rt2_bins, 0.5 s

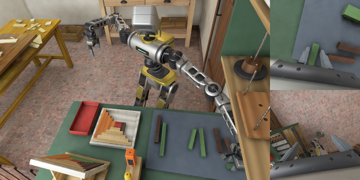R 199 -453 174, 0 0 -100, -87 -50 0, 110. L 253 760 40, 0 0 -100, -73 -68 0, 36. Base. Camera 828 750 1049, -44 -53 -72, -71 70 -8

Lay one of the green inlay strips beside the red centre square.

0 128 128 128 128 128 128 0 128 128 123 128 128 128 172 128 128 128
